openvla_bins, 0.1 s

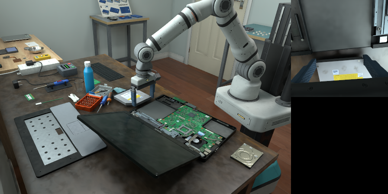R -10 10 1045, -2 87 49, -71 33 -62, 105. Base. Camera 546, 2 -87 -49

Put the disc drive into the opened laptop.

129 125 125 128 128 128 219 128 128 128
